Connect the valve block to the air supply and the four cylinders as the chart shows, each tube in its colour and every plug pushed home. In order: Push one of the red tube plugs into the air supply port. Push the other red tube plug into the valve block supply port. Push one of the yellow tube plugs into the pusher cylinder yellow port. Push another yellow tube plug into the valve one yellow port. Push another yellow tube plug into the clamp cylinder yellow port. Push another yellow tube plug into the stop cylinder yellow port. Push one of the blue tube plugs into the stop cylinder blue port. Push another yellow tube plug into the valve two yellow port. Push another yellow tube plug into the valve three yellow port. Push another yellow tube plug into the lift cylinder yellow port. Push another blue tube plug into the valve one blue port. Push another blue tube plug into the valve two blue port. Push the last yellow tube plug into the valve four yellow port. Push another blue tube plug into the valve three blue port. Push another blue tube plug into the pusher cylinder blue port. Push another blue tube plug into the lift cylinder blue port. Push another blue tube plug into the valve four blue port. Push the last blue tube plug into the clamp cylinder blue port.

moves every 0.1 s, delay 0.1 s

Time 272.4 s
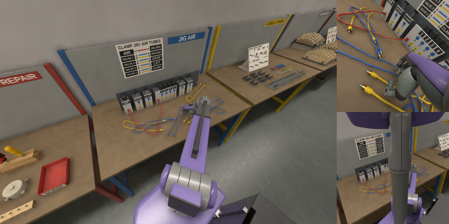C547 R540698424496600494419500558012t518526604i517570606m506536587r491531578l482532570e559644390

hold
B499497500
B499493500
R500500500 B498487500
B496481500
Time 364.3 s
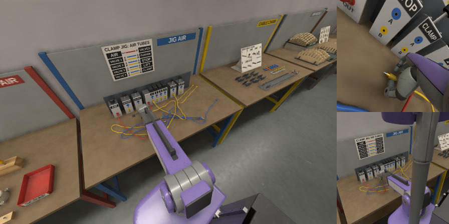C547 R444710435507600506463497593012t517526604i517569605m507536587r491531578l482532570e465654385

hold
Rt500501500i500498500
Rt501505500i501495500
Ri501495499
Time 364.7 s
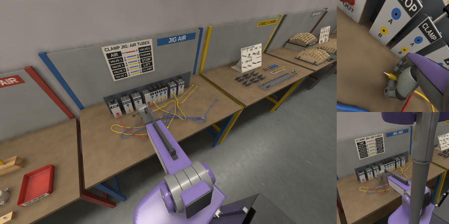C547 R444710435507600506463497593010t517527604i518567605m507536587r491531578l482532570e465654385

R501500500t500504500i501495499
Rt500502500i501495499
Rt500502500i501495499
Rt500502500i500495499
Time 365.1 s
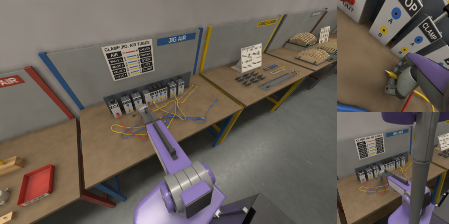C547 R444710435507600506463497593002t518531604i519561604m507536587r491531578l482532570e465654385

Rt500503500i500496499
Rt500500499i500498500
Rt500505497i501495497m500499498r500500498l500500499
Rt501511493i502489493m500498496r500499496l501499497
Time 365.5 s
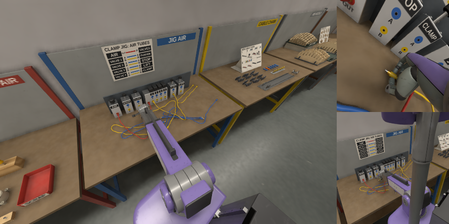C547 R444710435507600506463497593000t518532604i519558604m507536587r491531578l482532570e465654385

Rt502516491i503486490m500498496l502499496
Rt502514492m500498496r500499496l502500496
Rt502516492i504484489m500498496r500499496l502500496
Rm500498496r500499496l501499496
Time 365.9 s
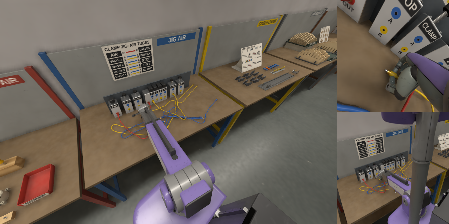C547 R444710435507600506463497593000t518536603i519558603m507534582r491530574l483531565e465654385

Rm500499496r500499496l501499496
Rm500499496r500499496l500499496
Rm500499496r500499496
Rm500499496r500499496l500500498
Rm500499496r500499496l501501498
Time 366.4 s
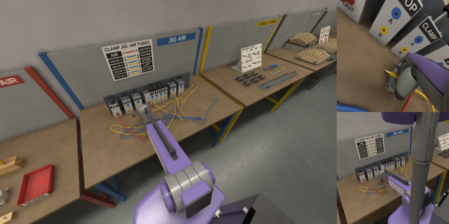C547 R444710435507600506463497593000t518536604i519558603m507532575r492528568l483530559e465654385

hold
Rm500500497r500500496l500501499
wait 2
R501492499m500501498r500501497
R501485498500501500500
R503479496499506501500
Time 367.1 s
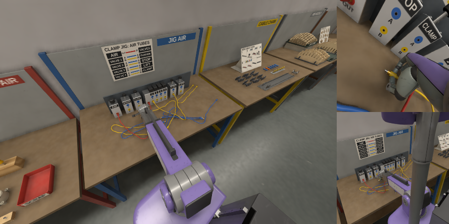C547 R444709435507600506463497593000t518536604i519558604m507532571r492528565l483531557e465652385

R504478495497512502500
R504483495494519504500
R503489495493524505500
R503495495493527506500
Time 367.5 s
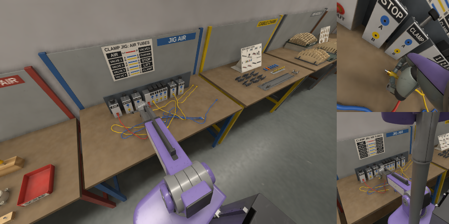C547 R445702433504600500480501598000t518536604i519558603m507533570r492529564l483531557e463646384

R504495496493528506500
R504495496494528507500
R504496496495528508500
R503497496495528508500
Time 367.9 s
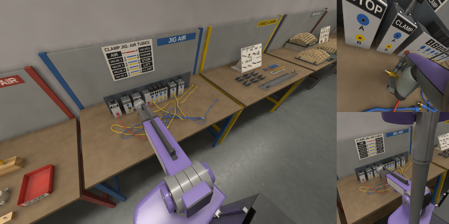C547 R446700431494599492515509598000t518536604i519558603m507533570r492529564l483531557e460643385

R502497497496528508500
R500498500497528508500
R499499502498528509500
R498501504498528509500
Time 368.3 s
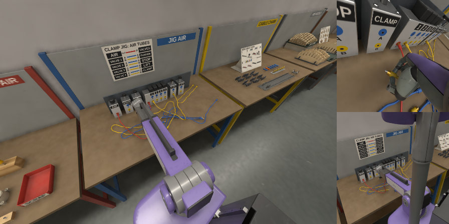C547 R446700430479598492548517586000t517536604i519558603m507533570r492529564l483531557e457642387

R497502504499528509500
R497502504500528509500
R497502504501527508500
R496502507501523507500
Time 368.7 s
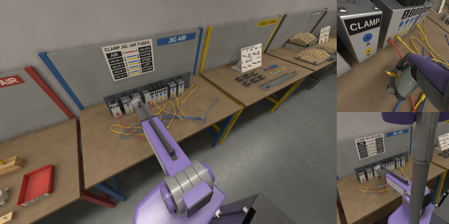C547 R444700432467594501573525563000t517536604i519558603m507533570r492529564l483531557e454643390

R494503510501518505500
R494503513500510503500
R494504513500505501500
hold
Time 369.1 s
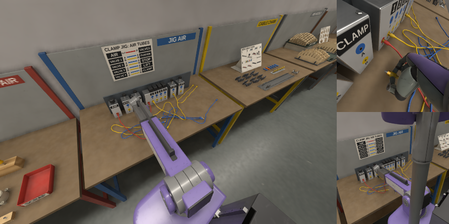C547 R442702436462592509583529547000t517536604i519558603m507533570r492529564l483531557e451644394

hold
R501499500
hold
hold
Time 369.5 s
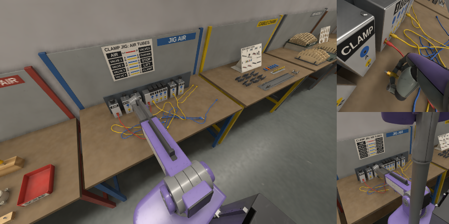C547 R441702438462592510583529547000t517536604i519558603m507533570r492529564l483531557e450645395

hold
hold
Rt502515489i503485490
hold
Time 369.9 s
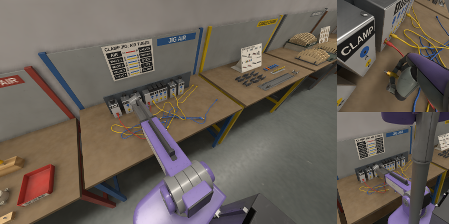C547 R441702438462592510583529547000t517536605i519558603m507533570r492529564l483531557e450645395

hold
hold
hold
hold
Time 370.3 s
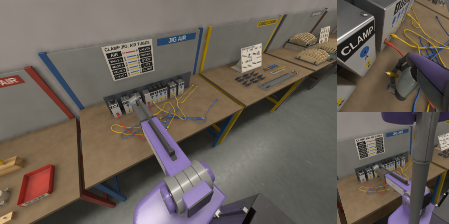C547 R441702438462592510583529547000t517536604i520558604m507533570r492529564l483531557e450645395

hold
hold
hold
hold
hold
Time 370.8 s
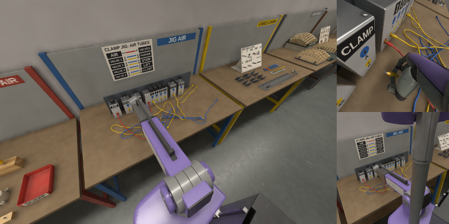C547 R441702438462592510583529547000t517536604i520558604m507533570r492529564l483531557e450645395

hold
hold
hold
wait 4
Rt504515490
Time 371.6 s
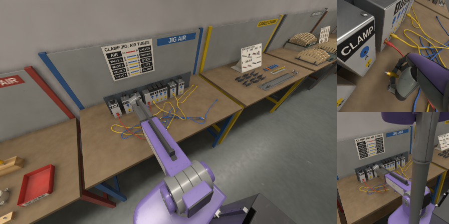C547 R441702438462592510583529547000t517536604i520558604m507533570r492529564l483531557e450645395

hold
hold
hold
hold
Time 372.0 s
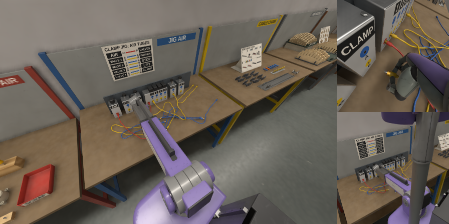C547 R441702438462592510583529547000t518536604i520558604m507533570r492529564l483531557e450645395

hold
hold
hold
R496497506500503500500
R492496512500506500500
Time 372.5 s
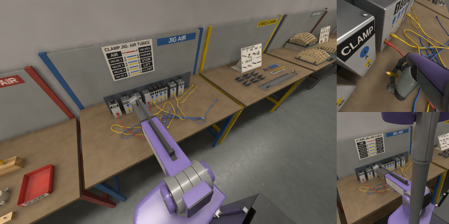C547 R441702438462592510583529547000t518536604i520558604m507533570r492529564l483531557e450644396

R488496518500507500500
R488497518499506500500
R489498515499505500500
R493498511
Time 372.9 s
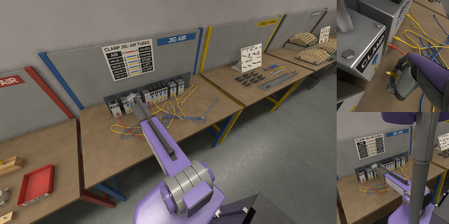C547 R437701445463592512587529540000t518536604i520558604m507533570r492529564l483531557e444644403

R496498506500502500500
R498498503
hold
hold
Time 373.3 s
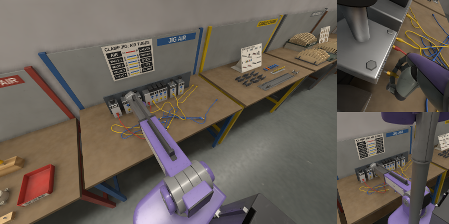C547 R435701447464592513588529537000t518536604i520558604m507533570r492529564l483531557e442644405

R501499500
hold
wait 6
R500500501
R500501503
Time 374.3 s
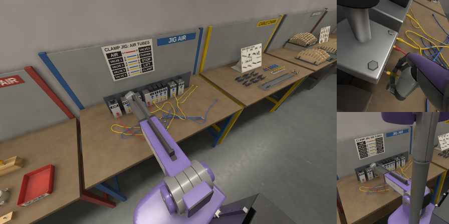C547 R435701447464592513588529537000t518536604i520558604m507533570r492529564l483531557e442644406

R499501505
R499500505
R498499505
R498498504
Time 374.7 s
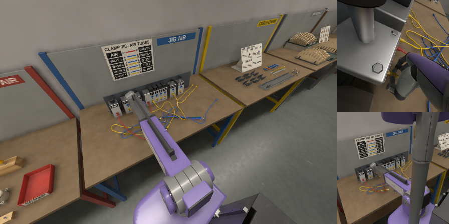C547 R434702449464592513588529537000t518536604i520558604m507533570r492529564l483531557e442644407

hold
hold
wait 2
R498499502
hold
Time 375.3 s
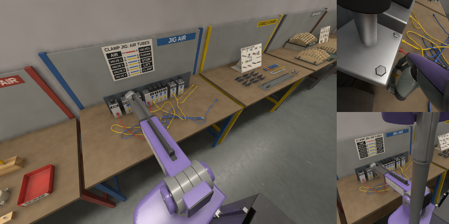C547 R434701449464592513588529537000t517536604i520558604m507533570r492529564l483531557e441644408

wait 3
R499500502
Rt504514491i503484488
hold
hold
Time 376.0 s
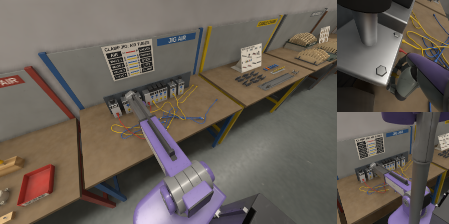C547 R434702450464592513588529537000t517536604i519558604m507533570r492529564l483531557e441644408

R498499503
hold
R498498503499499499500
R498498504497499498500
